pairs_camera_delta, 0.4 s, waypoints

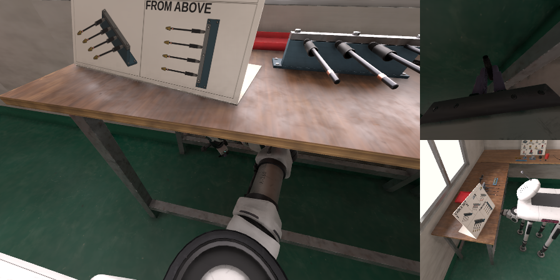R 85 82 930, 33 52 79, -49 -62 61, 13. Base. Camera 905, 0 -70 -71

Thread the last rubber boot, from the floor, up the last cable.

position x=+0 y=+0 z=+0 grip=-6 | base forward=-16 left=-22 turn_left=+0.0
